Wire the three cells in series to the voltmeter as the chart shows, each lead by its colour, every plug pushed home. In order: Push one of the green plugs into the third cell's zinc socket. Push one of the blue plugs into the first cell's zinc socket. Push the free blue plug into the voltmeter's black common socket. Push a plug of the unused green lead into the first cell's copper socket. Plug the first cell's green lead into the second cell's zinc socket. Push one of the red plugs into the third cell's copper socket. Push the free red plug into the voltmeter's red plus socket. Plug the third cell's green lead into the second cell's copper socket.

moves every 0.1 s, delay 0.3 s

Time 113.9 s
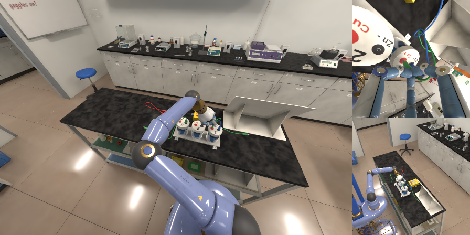C547 R556635362556583504583445495000t500494631i509504633m491504633e475589294 E515547

R501501500499500515500
R501501499499500515500
R501502500500500515500
R501503500500500510500e512491507
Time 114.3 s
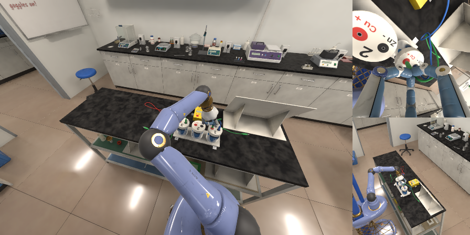C547 R556636362536593503593464496000t500494631i509503633m491504633e482578297 E515547

R501505500t500507495i485493489m515493489
R500507500t500509493i484492487m516492487
R500508499t500510493i483492486m518491486
R500509500
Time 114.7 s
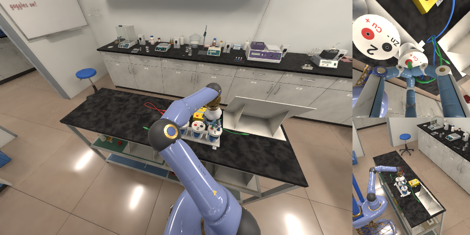C547 R556637362520598502598480496000t500494631i509503633m491503633e490572300 E515547

R500508500
hold
hold
R500504500t500507494i485493488m515492487
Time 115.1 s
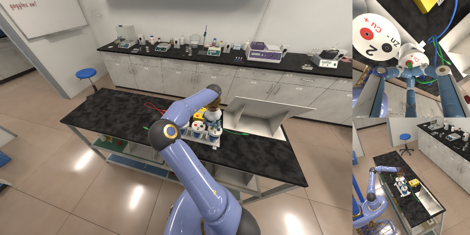C547 R556639362520598503598480496000t500495631i509504633m491504633e490572301 E515547

R500501500t500498498i494498494m506498494
R500500500t500488501i505505499m495504498
R499499500t500485503i510507500m491507500
R499496500t500488502i511508501m489508501
R498494500i507505502m493505502
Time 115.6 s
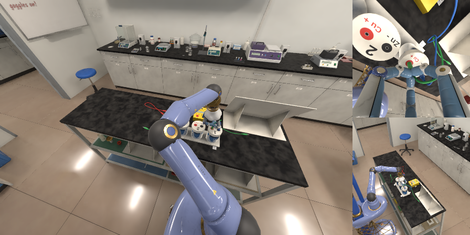C547 R556639362520598502598480496001t500493630i509503632m491503632e490572300 E515547

R496491500i502502501m497502501
R494488500t500499500
R497486500500499500500
R503485502499498501500
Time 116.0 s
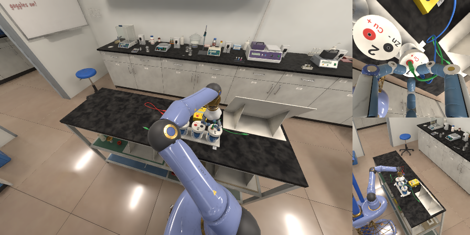C547 R555637362520598502598480496026t500480632i519511633m482511633e490571300 E515547

R513486503499497501500
R523489504499495501500
R535492504499494502500e523493515
R545495504499494502500
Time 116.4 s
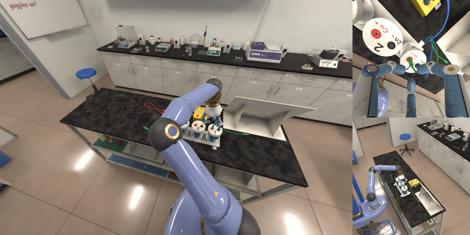C547 R555632362520598502598480497027t500479633i518511633m481511633e491569299 E515547

R552499504500493502500
R554502503500492503500
R553507503500492503500e539500522
R551513504500492502500
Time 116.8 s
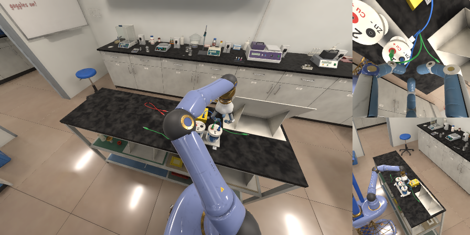C547 R569628364517598502598483505027t500479633i518511633m481511633e501566305 E515547

R547522504500492502500
R543528503500493502500
R540535503500493502500
R537539503500492502500
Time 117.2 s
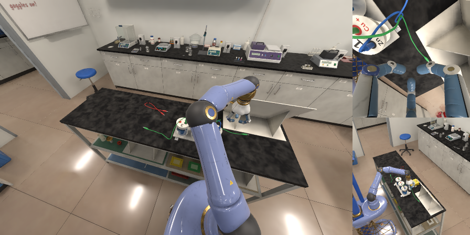C547 R591632366513599503598487517027t500479633i518511633m481511633e518566314 E515547

R534539503500492502500e531521516
R532537503501493501500
R527533503501494501500
R522527502501496501500
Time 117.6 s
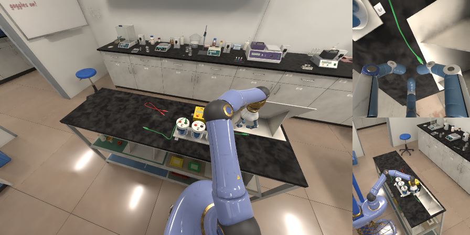C547 R611648368508600503595492529027t500479633i518511633m481511633e534571322 E515547

R516520501501497501500
R510513501
R504506501500499500500
R501502500
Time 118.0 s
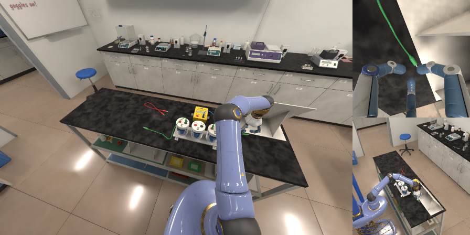C547 R622661369506600503593493537027t500479633i518511633m481511633e546579327 E515547

hold
hold
R500504500
R500510500
R500516500
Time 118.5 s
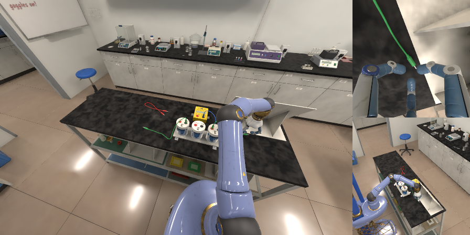C547 R624663369505600503592494538027t500479633i518511633m481511633e549581327 E515547

R500520501e499512505
R500518501
R500514501
R501509500
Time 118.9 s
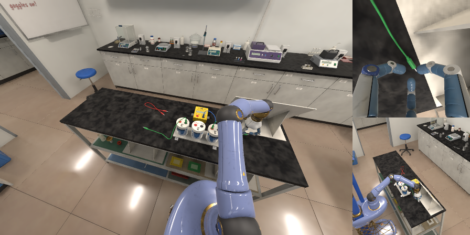C547 R624667369505600503592494538027t500479633i518511633m481511633e549583328 E515547

R501505500
R500502500
hold
hold
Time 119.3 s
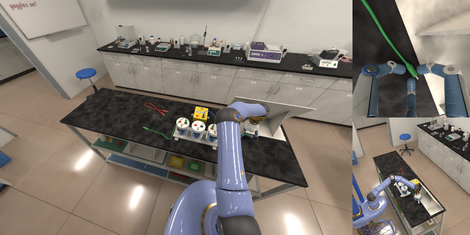C547 R624674370505600503592494538027t500479633i518511633m481511633e549587330 E515547

hold
R500501500t500505500i496497500m505497500
R500502500
R500503500t500505500i495497500
Rt500504500i495497500m505497500
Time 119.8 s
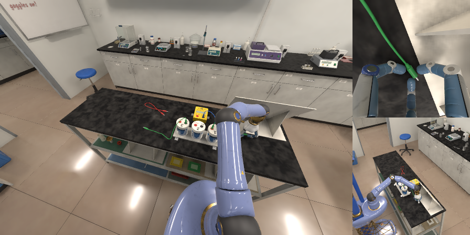C547 R624674370505600503592494538027t500479633i518511633m481511633e550587330 E515547

R500501500t500504500i499500500m505497500
Rt500498500i500500499m505497499
R500498499t500501498i495497496m504498496
R500495499t500505496i488493492m508496493
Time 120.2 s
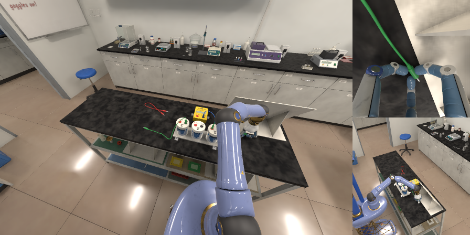C547 R624675370505600503592494538016t500484633i514508633m486508633e550587330 E515547

R500491500t500511493i483490488m513493488
R500489500i484491488m514494489
R501489500t500510494i484490489m514496490
R501490500m513501493
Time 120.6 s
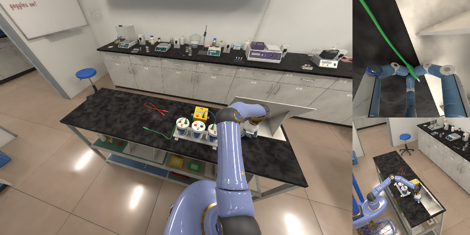C547 R624674370505600503592494538012t500485632i513508632m489504632e549587330 E515547

R501493500i486487488m512502494
Ri487486488m512503494
hold
hold
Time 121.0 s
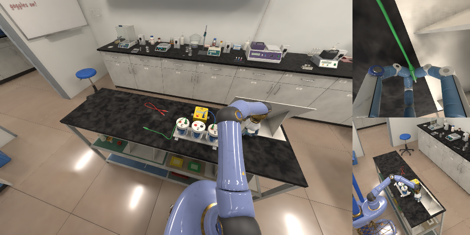C547 R624670370505600504592494538007t500489630i510510631m491498629e549585329 E515547

R499500495500501500500i488486488m512504494
R499500490500503500500
R499499482500506500500t500507495i488485489m513505495
R499499476500508500500e490492497
R498500473500508500500i489484488m513506494
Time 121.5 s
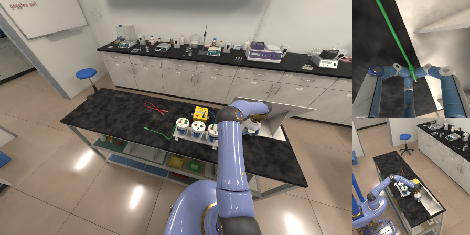C547 R624669369505600503593494537007t500489631i510510632m491498629e549584329 E515547

R498501474500508500500m512507495
R498503479499507500500t500506495m512508495
R499506485499505500500i489485489
R499509492m511509496
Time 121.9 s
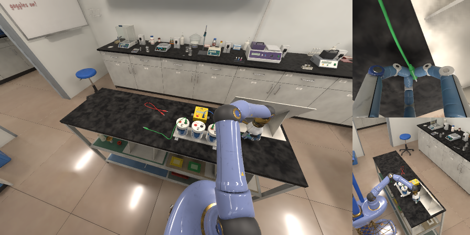C547 R623669360506600503596493528006t500489631i511509632m491498629e546580327 E515547

R500509497i490485489
R500507500
R500505500
hold
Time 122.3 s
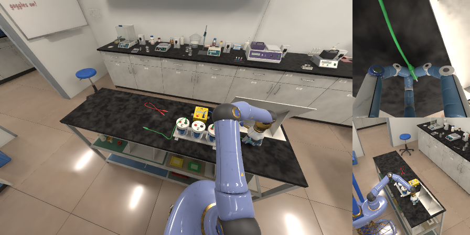C547 R623671353506600503598493521006t500489631i512509632m492499630e544579327 E515547

Ri487485488m511509496
Ri484491490m510499493
hold
hold
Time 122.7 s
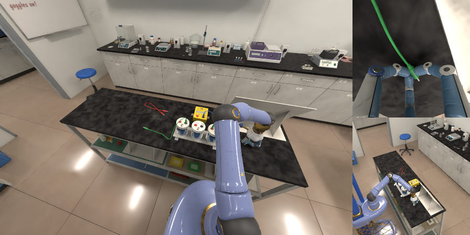C547 R623674352506600502598494521007t500489631i513508632m492500630e545580327 E515547

hold
Ri488489490m511502493
Ri489490491m510500494
Rt500503498i495494496m505500497
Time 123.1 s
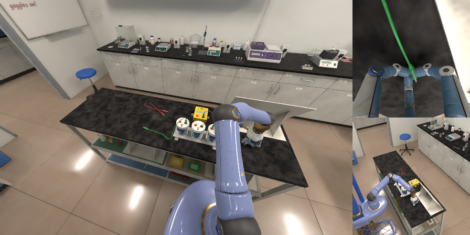C547 R623674352506600502598494521007t500489631i511509632m491498630e545580327 E515547

Rt500499500i499500500m500500501
Ri501500500m499501500
Rt500498500i501501500m498501500
Rt500498500i502501500m498502500
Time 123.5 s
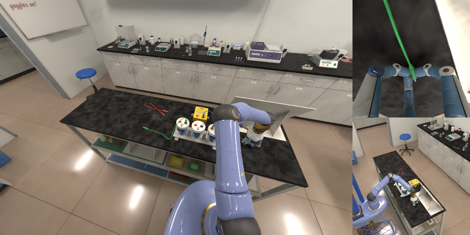C547 R623674352506600502598494521007t500489631i510509632m491498629e545580327 E515547

Rt500497500i503501500m497502500
Rt500493501i506502500m492508502
Ri505500500m493509502
Rm495509502
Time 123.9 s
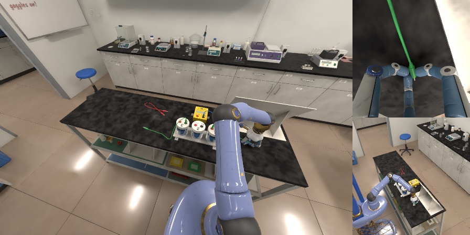C547 R623674352506600502598494521011t500486631i512511632m489499630e545580327 E515547

Ri502499500
Rm499503501
hold
R499498500
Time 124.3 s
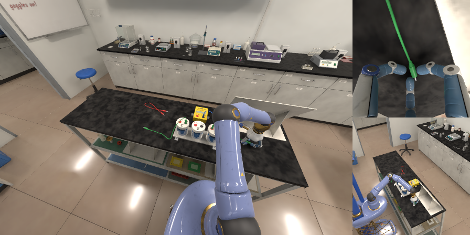C547 R623674352506600502598494521024t500480632i517511633m482508632e545580327 E515547

R499496500
R499494500500497499500
R500492500499493499500e495498499
R499490501497487498500
R499490501496481496500
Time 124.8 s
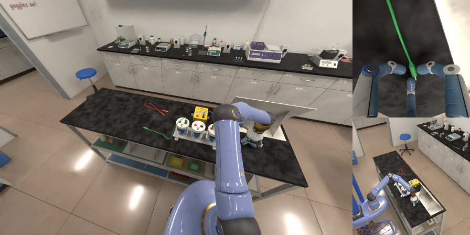C547 R623673352506600503598493521025t500479632i518511633m482510632e544579327 E515547

R498491501494475495500
R497493501492470494500
R497495502491467494500e489496497
R497496501491465495500
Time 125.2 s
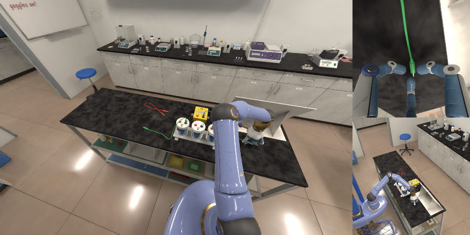C547 R623670353508600501593492535025t500479632i518511633m482510633e542578326 E515547

R496496501489465495500
R496496501488465495500e488497498
R496496502487465495500
R496496502487466495500
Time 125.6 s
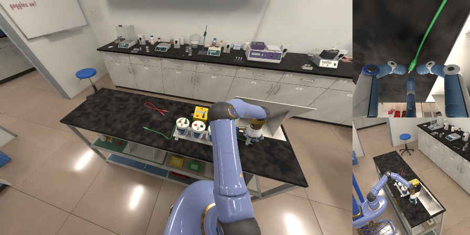C547 R622666355519598495563492577025t500479632i518511633m482510633e538575324 E515547

R496497502486466496500
R496497501485466497500
R497497501484467497500e491500498
R497496502483467497500
